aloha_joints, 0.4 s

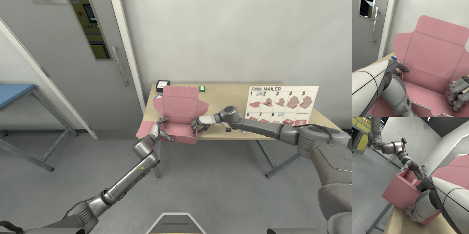R joints 51 53 -78 76 -31 43 81, 608 -134 31, 2 35 -93, 7 93 35, 4, tips 17 42 132, 25 63 135, 6 62 134, -11 63 131. L joints 9 21 -41 109 -15 -38 99, 603 35 57, 38 -74 -55, -92 -35 -17, 104, tips 8 19 128, 26 -120 129, 15 -128 126, -14 -129 124. Torso joints 816. Base. Head 0 45. Camera 135 -1 637, 71 0 -71, 0 -100 0
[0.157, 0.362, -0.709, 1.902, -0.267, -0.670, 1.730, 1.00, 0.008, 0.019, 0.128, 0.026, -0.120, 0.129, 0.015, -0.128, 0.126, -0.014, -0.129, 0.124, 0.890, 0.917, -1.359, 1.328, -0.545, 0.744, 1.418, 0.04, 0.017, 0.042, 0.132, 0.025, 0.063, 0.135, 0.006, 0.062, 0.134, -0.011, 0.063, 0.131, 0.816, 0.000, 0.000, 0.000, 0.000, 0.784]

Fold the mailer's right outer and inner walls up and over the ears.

[0.161, 0.366, -0.712, 1.896, -0.231, -0.676, 1.740, 1.00, 0.007, 0.014, 0.129, 0.025, -0.121, 0.129, 0.007, -0.122, 0.129, -0.012, -0.120, 0.128, 0.873, 0.920, -1.337, 1.332, -0.527, 0.754, 1.394, 0.01, 0.007, 0.064, 0.122, 0.023, 0.050, 0.129, 0.006, 0.056, 0.130, -0.011, 0.061, 0.130, 0.816, 0.000, 0.000, 0.000, 0.000, 0.784]
